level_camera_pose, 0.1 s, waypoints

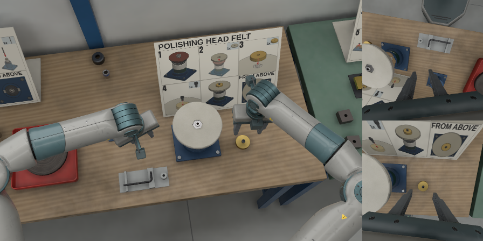R 215 1182 439, 0 100 0, 100 0 5, 66. L -121 1150 403, 7 98 16, -88 14 -45, 39. Base. Camera 1313, 0 93 37, 100 0 0
R554796360500600500600500505066 L470788351507598516412514455039 B500500500

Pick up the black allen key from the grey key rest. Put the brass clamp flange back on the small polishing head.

R555807360500600500599500510066 L466790341508596528436526428039 B501500500
